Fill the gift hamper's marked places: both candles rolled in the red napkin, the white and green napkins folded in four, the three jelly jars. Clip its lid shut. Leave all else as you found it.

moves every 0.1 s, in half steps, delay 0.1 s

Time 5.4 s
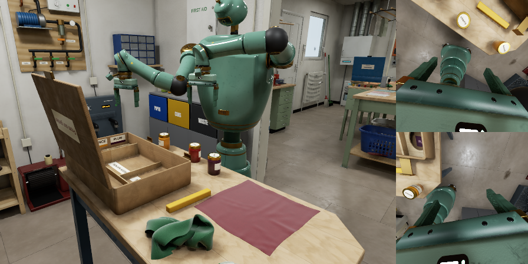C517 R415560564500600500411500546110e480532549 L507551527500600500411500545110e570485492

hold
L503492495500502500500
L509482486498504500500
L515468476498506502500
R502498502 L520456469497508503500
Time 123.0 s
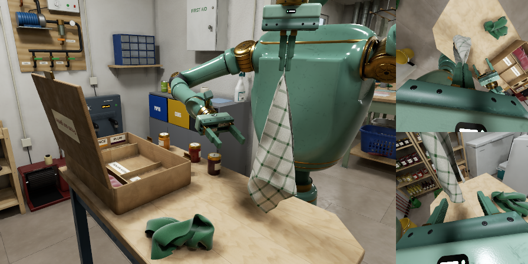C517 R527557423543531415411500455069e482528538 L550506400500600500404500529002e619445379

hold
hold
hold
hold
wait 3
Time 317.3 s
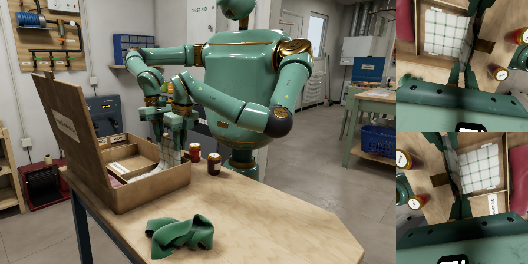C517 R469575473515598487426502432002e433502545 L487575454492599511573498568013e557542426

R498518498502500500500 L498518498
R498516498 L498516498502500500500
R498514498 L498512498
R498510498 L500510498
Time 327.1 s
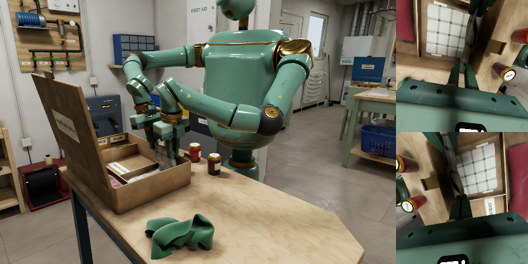C517 R463579467522597491427510433002e435506540 L482579448501599515573489568013e551541430

R483506481505500495500 L482504484505500495500
R484506483505500495500 L484506485505500495500
R484508485505500495500 L485510487505500493500
R487512487505500495500 L485512487505500493500
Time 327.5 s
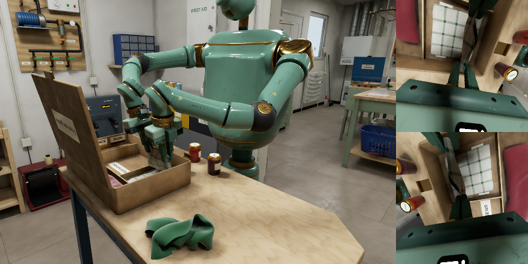C517 R459581463526596496427517433002e439509534 L478581444506598520572482567013e545539432

R487514489505500495500 L485512487505500495500
R487516489506500492500 L487514489505500495500
R487516489506500492500 L490516490505500495500
R488518490505500495500 L490518490505500495500
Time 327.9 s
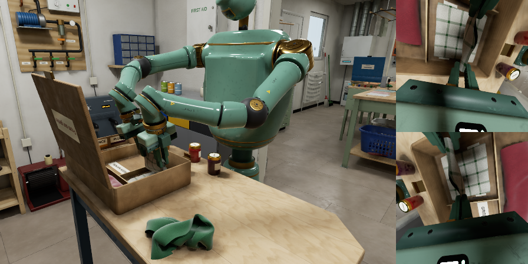C517 R457583460531595500428523434002e441512531 L475583441510597524571476566013e541537435

R490518490503500497500 L489518488503500495500
R490520490503500497500 L488518490503500497500
R490520490503500497500 L490520492503500497500
R492522492503500497500 L492522492503500497500
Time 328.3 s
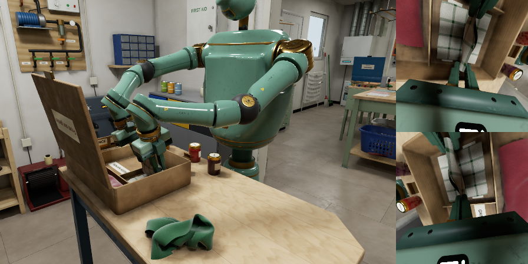C517 R454587458534594503429528435002e446516526 L472587439514595527570471565013e536535438

R492522494503500497500 L492520492502500498500
R492520494 L492520494
R495520495 L493522495500500498500
R495520495500500500500 L495520497
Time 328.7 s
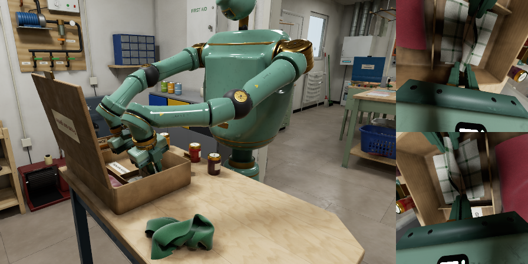C517 R453592456536593505430531435002e452519520 L471592437516594529570468564013e531532442

R495518497 L495516497
R498514498 L497512497500500500500
R500508498502500500500 L500508498
R500504500
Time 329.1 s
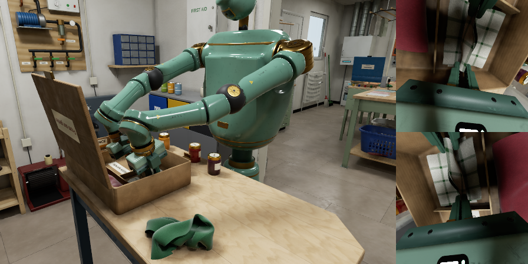C517 R451596455537593505430531435002e457522516 L470596437517594530569467564013e526528446

L500502500
hold
hold
R498500502500500498514 L500498502500500498515
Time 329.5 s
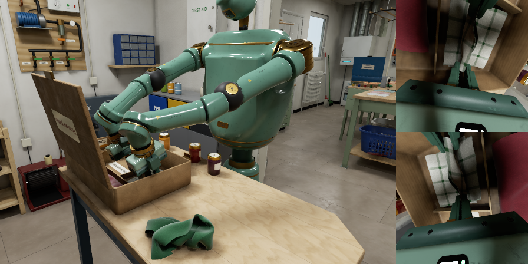C517 R452597455537593506430532436002e458523516 L470597436517594530569467564013e525528447

R497502503500502498511 L498498502498498498511
R496504501498500500500 L494500501
R493504497498500502500 L493502497497500503500
R490502492497500505500 L489502496495502505500
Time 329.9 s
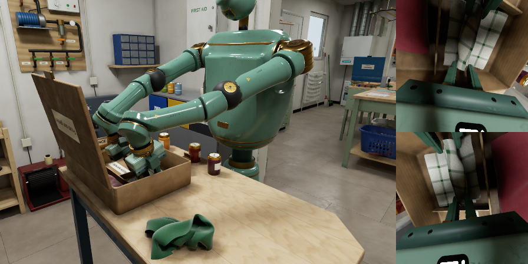C517 R451597456538592505430532436013e458523516 L469597437518594529569467565024e524526448

R487502487494500508500 L488504492494500508500
R484500485492500510500 L486502491492500508500
R482500485490500510500 L487500489490500510500
R484498485489500513500 L485498487489500513500
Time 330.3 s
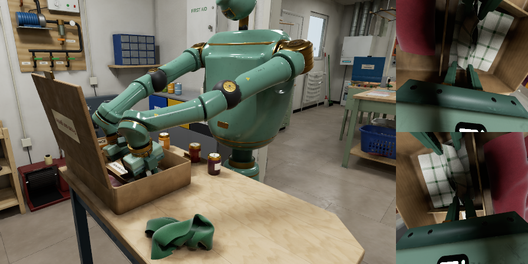C517 R448598453533594502429526435013e460523514 L466598435513596524570473566024e524527448

R485496487489500515500e465484528 L487498487489500513500
R487494489487500515500e463480527 L487494489489500513500
R488490490487500513500 L490490490487500515500
R490484492485500514500 L490484492485500518500
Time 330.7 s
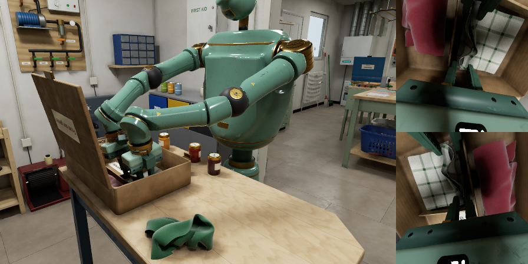C517 R445597450524597494427514433013e454520519 L463597432505599516572485568024e530532443

R494476493483500516500 L494478493485500518500
R497466497487500515500 L495468497487500515500
R500454498488500511500 L498458498490500512500
R500444502490500510500 L502446500490500510500
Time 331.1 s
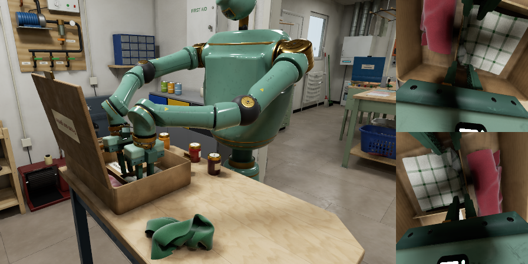C517 R443593449513598484427499432013e446515526 L462592431493600506573501568024e537537438

R505436505490500510500e472446529 L504436501490500510500
R510430506492500508500e477444526 L508430508492500508500
R510434510493500506500e481450525 L510434510495500505500
R506458507 L508458506497500503500
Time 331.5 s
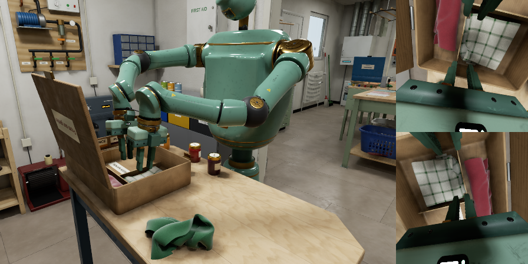C517 R444580449506597476427488433013e440504532 L462580431485599498572512568024e542536433

L503484503
hold
hold
hold
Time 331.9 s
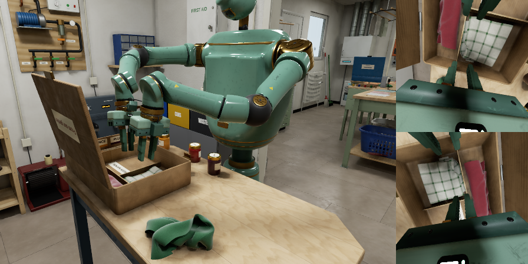C517 R445575450505597475427486433013e438501533 L463575432484599497572514568024e543535431

B499503500
B497509500
B494516500
R504496499500500502500 B492523500
